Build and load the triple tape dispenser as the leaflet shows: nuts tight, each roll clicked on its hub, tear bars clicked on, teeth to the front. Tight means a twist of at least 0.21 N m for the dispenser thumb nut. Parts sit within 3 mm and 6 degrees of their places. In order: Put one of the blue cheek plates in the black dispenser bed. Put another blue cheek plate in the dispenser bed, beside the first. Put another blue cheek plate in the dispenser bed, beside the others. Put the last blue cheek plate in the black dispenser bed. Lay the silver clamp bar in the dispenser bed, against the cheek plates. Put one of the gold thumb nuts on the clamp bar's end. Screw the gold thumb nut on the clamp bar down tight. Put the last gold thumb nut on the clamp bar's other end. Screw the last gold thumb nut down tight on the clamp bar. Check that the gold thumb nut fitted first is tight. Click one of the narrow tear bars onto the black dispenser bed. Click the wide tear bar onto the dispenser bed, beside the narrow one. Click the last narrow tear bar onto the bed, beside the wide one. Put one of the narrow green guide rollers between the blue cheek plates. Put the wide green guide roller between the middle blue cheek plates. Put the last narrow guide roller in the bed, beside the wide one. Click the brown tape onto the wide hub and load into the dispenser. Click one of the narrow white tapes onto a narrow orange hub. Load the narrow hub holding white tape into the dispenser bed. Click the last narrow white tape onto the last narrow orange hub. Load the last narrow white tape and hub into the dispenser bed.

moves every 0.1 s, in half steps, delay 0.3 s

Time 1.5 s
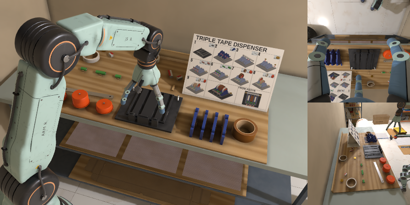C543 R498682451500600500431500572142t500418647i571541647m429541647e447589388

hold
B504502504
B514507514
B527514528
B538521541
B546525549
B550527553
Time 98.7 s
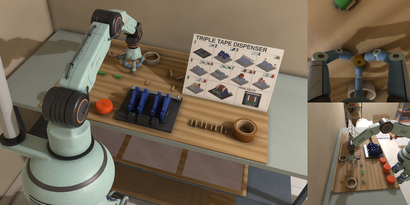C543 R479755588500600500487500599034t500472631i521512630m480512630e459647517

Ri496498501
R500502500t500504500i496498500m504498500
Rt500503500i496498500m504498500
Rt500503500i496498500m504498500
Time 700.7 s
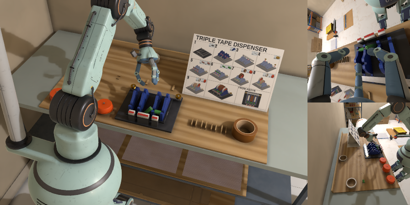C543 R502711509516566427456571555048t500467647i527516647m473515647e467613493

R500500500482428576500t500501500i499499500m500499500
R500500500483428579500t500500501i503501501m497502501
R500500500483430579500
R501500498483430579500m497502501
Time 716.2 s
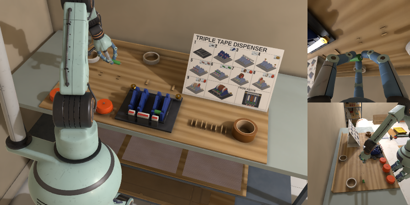C543 R452726567533594506479501598017t500484646i515507646m485509646e440610495

R490526509503522492500
R494528506501514496500
R497530503
R497538501
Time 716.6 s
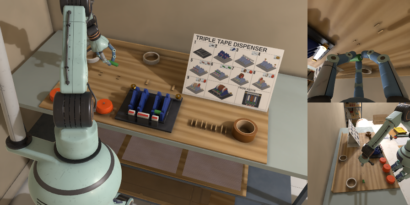C543 R450731570539592499499501600017t500484646i515507646m485509646e436618502

R498546499
R500540500
R501528498
R500512500
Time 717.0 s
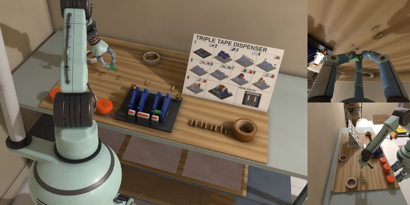C543 R449739571540592498504501600017t500484646i515507646m485509646e435623506

hold
R500500500
hold
hold
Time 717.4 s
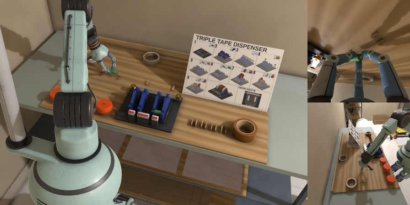C543 R449744571540592498503500600017t500484646i515507646m485509646e434627508

R500502500500498500500i497498498m505493497
R501504498500496500500
R503506499500494500500
R502506501500494500500
R500506500501494498500
R501506498
R500506500500496500500
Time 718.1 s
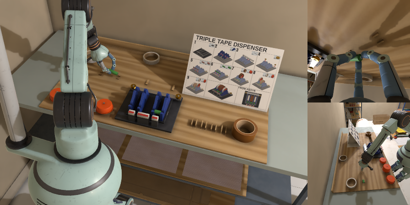C543 R449744571540592499501500600017t500484646i514508646m485508646e435627508

R499506502
R500506500502498501500
R500506500
R500506500
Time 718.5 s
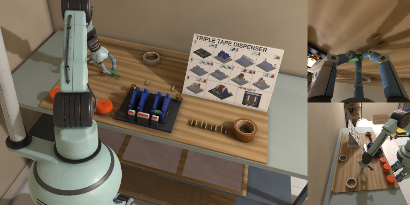C543 R449746571540592501497500600017t500484646i514508646m485508646e434627508

R500508500
R499506502
R499506502
R500506500
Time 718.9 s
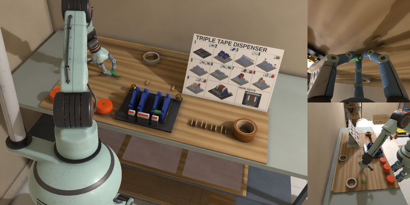C543 R449747571540592502496499600017t500484646i514508646m485508646e434628509

R500506500
hold
hold
hold
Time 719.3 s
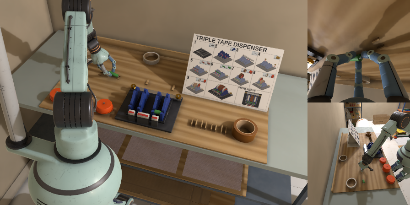C543 R449749571540592502496499600017t500484646i514508646m485508646e434629509

R499500497
Rt500505498i499498499m505496497
Rt500502499i500499499m502499499
R501500498t500499500i501501500m499500500
Rt500497500i503502500m497501500
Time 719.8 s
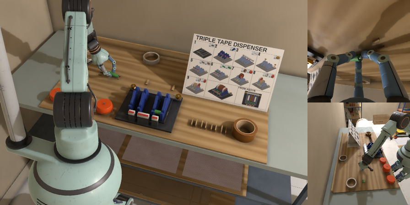C543 R449749571540592502496500600017t500484646i514508646m485508646e434629509

Rt500495500i504503500m495502500
Rt500492500i506504500m493503500
Rt500494500m495503500
Ri503502501m498502500
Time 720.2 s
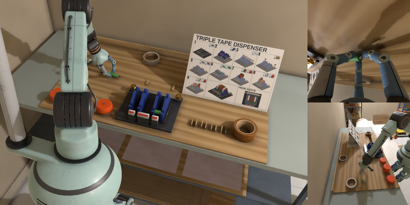C543 R449749570540592502496499600020t500482646i515508646m484509646e434629509

hold
hold
hold
hold
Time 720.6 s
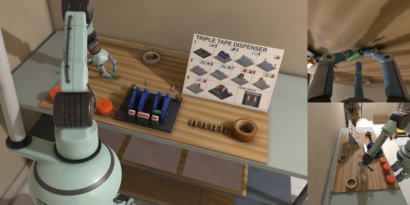C543 R449749570540592502496499600034t500475646i521512647m478513646e434629509

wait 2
R501494503499502502500t500496500i504502500m497502500
R501490503500506506500t500494500i506503500m495503500
R504490501501510511500t500489500i510506500m490506500
R508492503502514513500
R509494505503516516500
R511496506503516516500
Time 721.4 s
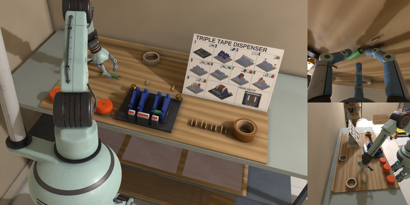C543 R449748571537593501499499600042t500471646i525514647m475514646e435628509

R511498504503516516500
R510500501502518518500
R512500502502518518500
R511500504502516518500
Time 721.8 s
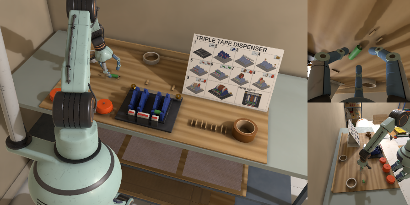C543 R451747572526596499511498599058t500463646i532518647m468519646e439627508

R511500506502516518500
R511500504503516516500
R512502502503518516500
R510504501503516516500
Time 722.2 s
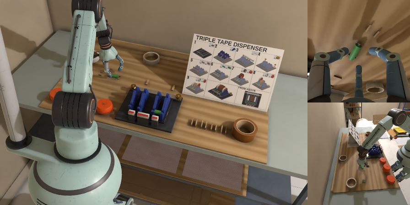C543 R453747572513599498524498597058t500463646i532518647m468519646e444626508

R508508501501510511500
R504512499500504506500
R500512500
R498508499
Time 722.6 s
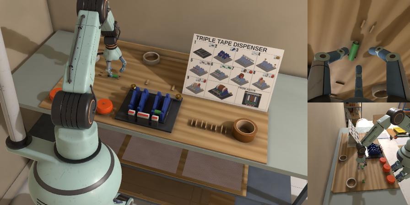C543 R455747573502600499536500593058t500463646i532518647m468519646e449627508

R498504499
R500502500
hold
hold
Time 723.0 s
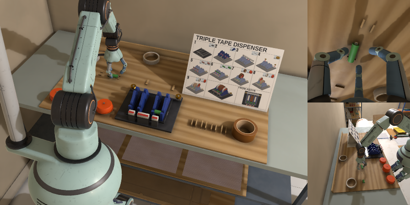C543 R455749573500600499537501593058t500463646i532518647m468519646e450628508

hold
R500502500500502500500
hold
R500504500
R500504500
R500506500
